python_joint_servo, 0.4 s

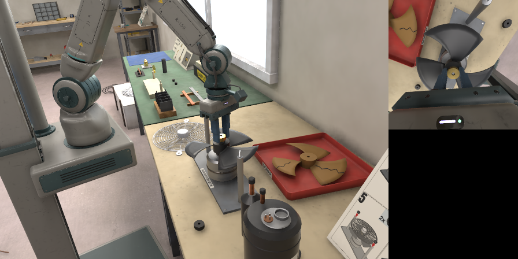R joints 38 24 -5 117 3 39 32, 386 -300 145, 0 -1 -100, -98 -22 0, 29. Torso joints 513. Camera -34 -970 560, 40 80 -44, 87 -48 -8
arm.servo_j([0.672, 0.422, -0.084, 2.034, 0.046, 0.679, 0.566])
arm.gripper.move(0.029)
torso.move(0.513)

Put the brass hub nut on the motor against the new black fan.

arm.servo_j([0.482, 0.438, -0.312, 2.042, 0.205, 0.689, 1.360])
arm.gripper.move(0.018)
